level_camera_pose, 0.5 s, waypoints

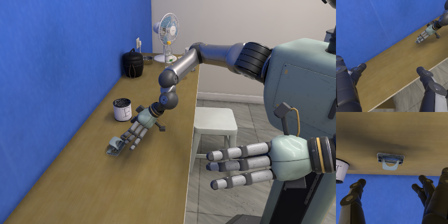R -158 611 858, -70 70 10, -7 8 -99, 123, tips 0 -71 145, 23 104 128, 0 69 147, -23 54 146. L 122 332 366, -84 40 36, 53 43 73, 116, tips 0 67 145, 23 -103 129, 0 -67 146, -23 -103 129. Camera 724, 0 52 86, 100 -1 0
R460653464430570510493508401123t500500500i500500500m500500500r500500500 L530583342416540536553543573116t500500500i500500500m500500500r500500500

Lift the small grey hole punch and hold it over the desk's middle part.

R454663466434573519473500404123t500501500 L530583342416540536553543573117i500499500r500499500
